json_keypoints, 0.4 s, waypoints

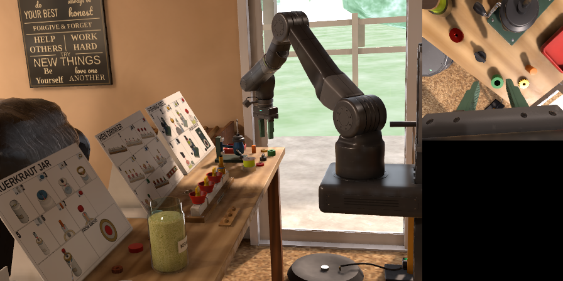R 469 -486 895, -1 1 -100, 77 -63 -1, 48. Base. Camera -65 1664 1409, 33 -92 -23, -94 -32 -7
{"arm": {"points": [469.4, -486.8, 1014.6, 442.6, -464.5, 894.9, 494.9, -507.5, 894.3]}, "base": [0.0, 0.0, 0.000]}

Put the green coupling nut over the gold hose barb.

{"arm": {"points": [458.6, -512.3, 976.6, 428.8, -497.1, 856.5, 489.0, -528.2, 856.7]}, "base": [0.0, -0.1, 0.000]}
